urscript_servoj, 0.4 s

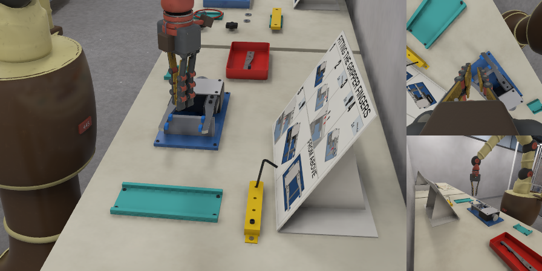R joints 9 7 33 100 0 40 106, 527 -77 142, -1 0 -100, -91 42 1, 16. Torso joints 254. Base. Camera 984 -1097 691, -32 80 -50, 93 36 -1
servoj([0.1566, 0.1181, 0.5840, 1.7389, 0.0010, 0.7068, 1.8462])
rq_move(224)
set_torso([0.254])
set_base([0.000, 0.000, 0.0000])

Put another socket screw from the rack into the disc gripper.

servoj([0.2397, 0.2051, 0.5555, 1.6361, -0.0014, 0.7469, 1.4642])
set_base([0.000, 0.000, 0.0002])
